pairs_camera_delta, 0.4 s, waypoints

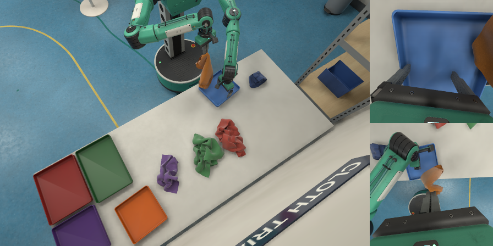R 117 -405 1129, 9 44 89, -77 59 -22, 2. L 268 -230 1384, 1 36 93, -53 -79 31, 108. Base. Camera 2015, -1 -35 -94

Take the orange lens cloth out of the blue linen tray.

R: position x=-1 y=+6 z=-9 rotation rx=+0.1 ry=+0.0 rz=+0.0 grip=-2 | L: position x=+5 y=+11 z=+18 rotation rx=-2.8 ry=+2.3 rz=-0.8 grip=+1 | base forward=+1 left=+1 turn_left=+0.0
